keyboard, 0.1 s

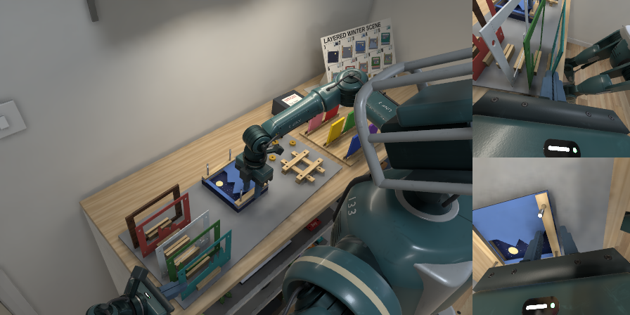R 73 837 734, 0 100 0, 70 0 -71, 34. L -109 810 405, 62 48 62, 71 0 -71, 1. Base. Camera 1694, 2 69 72, 100 -3 0

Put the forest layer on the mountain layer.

R> r14 L> x1
